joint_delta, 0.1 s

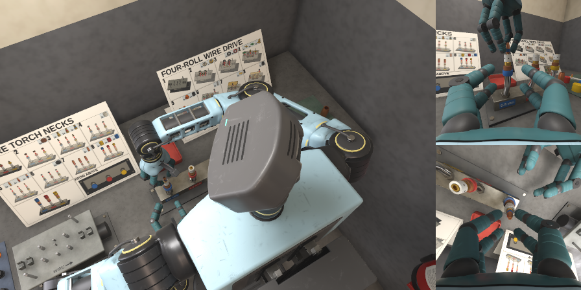R joints 77 -7 -86 81 -104 93 153, 374 131 178, 0 0 -100, -42 91 0, 18, tips 19 -17 131, 19 18 131, -19 17 131, -19 -17 131. L joints 29 55 -121 111 -101 -92 -140, 290 151 120, 90 -38 22, -39 -92 0, 42, tips 19 29 131, 19 -30 132, -19 -29 131, -19 29 131. Torso joints 783. Base. Camera -88 165 1079, 45 -23 -86, -49 -87 -2

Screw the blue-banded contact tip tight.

R509490490490511491333499t500500500i500500500m500500500r500500500 L500500500500500500500499t500500500i500500500m500500500r500500500 B500500500
